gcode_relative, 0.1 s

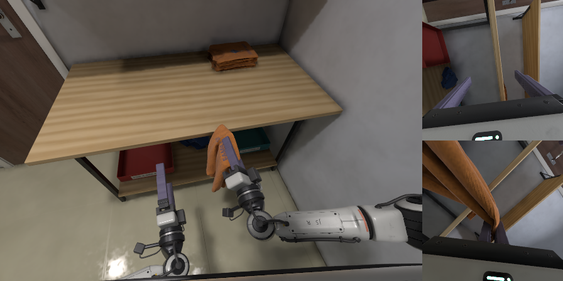R 498 -76 838, 98 20 1, -13 60 79, 8. L 431 137 740, 98 20 -1, 0 1 100, 128. Base. Head -3 52. Camera 146 -4 1295, 62 -3 -78, -5 -100 0

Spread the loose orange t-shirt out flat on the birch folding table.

T1 G91 G1 X-1.2 Y-2.1 Z4.1 A-3.8 B-0.8 C0.1 S5.2
